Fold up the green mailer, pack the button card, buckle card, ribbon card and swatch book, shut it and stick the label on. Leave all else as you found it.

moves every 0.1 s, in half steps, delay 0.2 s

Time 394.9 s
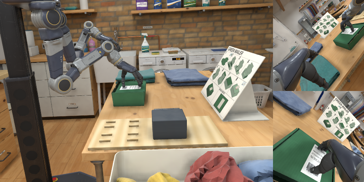C516 R488585573504600500600496492070t515505626i521588627m504593625r488596621l472596606e405568529 L452551666523597491410525537096t515512623i521395624m504394625r487393622l472395602e396565640

Rt500497500i500505499m500503500
Rt501496499i500504499
Rt501490498i500505499m500503500
Rt501489498i500504500
Rt500490499
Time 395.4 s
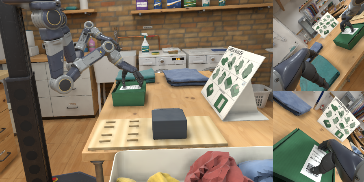C516 R489585573503600499600497492075t515504625i521593626m504595625r488598622l473597606e406568529 L453551666523597491410524537096t515512623i521395624m504394625r487393622l472395602e396565640

Rt500498500
R500492498t500499501i500503500m500505501r500503500l500504498
R499458494500498500500i500504500m500506501r500504500
R497422486502496498500t500499500m500504500
R493422465503484495500m500500499
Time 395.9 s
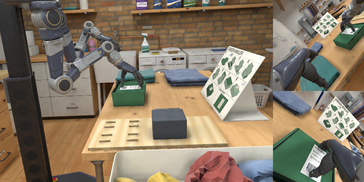C516 R488585573504600499600496492090t515493624i521598626m504599625r488599622l473597606e405568529 L452551666523597491410524537096t515512623i521395624m504394625r487393622l472395602e396565640

R491438443503474495500
R492458430503468495500
R494470428503466493500
R494474428502468491500
R492476430503468493500
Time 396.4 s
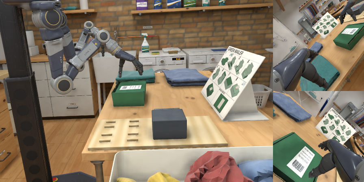C516 R487567562508600503599492510094t515492624i521601626m504601625r488602622l473600605e405568528 L452551666523597491410525537096t515512623i521395624m504394625r487393622l472395602e396565640

R492476430503468493500
R494476430502468491500
R494476430503466493500
R492474430503466493500
R495474432503466493500
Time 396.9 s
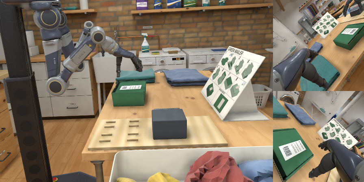C516 R486560542513599509590484540094t515492624i521601626m504601625r488602622l473600605e403568527 L452551666523597491410524537096t515512623i521395624m504394625r487393622l472395602e396565640

R495478434503468493500
R495482446501474494500
R496484460501482496500e546490483
R497486466502484498500e524496457
R495488466502486498500e506498436
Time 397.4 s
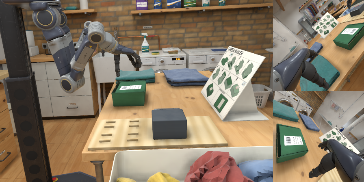C516 R485554525517597516573477564094t515492624i521601626m504601625r488602622l473600605e420566529 L453551666523597491410524537096t515512623i521395624m504394625r487393622l472395602e396565640

R495492476500490498500e496500450
R496498491500496500500
hold
hold
hold
